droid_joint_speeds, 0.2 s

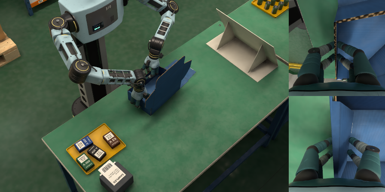R joints 81 19 -109 83 83 -68 -31, 471 -56 834, 0 0 -100, -13 99 0, 33, tips 19 -13 131, 19 36 131, -19 36 131, -19 -13 132. L joints 29 47 -55 121 -123 78 66, 367 102 853, 4 -31 -95, 99 13 0, 0, tips 19 6 130, 19 -7 130, -19 -7 131, -19 5 131. Torso joints 735. Base. Camera 1423 -817 2500, -46 39 -80, 65 76 -1

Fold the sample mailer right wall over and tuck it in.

[0.00, 0.00, 0.00, 0.00, 0.00, 0.00, 0.00, 0.81, 0.000, 0.050, -0.013, 0.000, -0.061, -0.004, 0.000, -0.060, -0.005, 0.000, 0.039, -0.019, 0.00, 0.00, 0.00, 0.00, 0.00, 0.00, 0.00, 1.00, 0.000, 0.000, 0.000, 0.000, 0.000, 0.000, 0.000, 0.000, 0.000, 0.000, 0.000, 0.000, 0.000, 0.000, 0.000, 0.00]
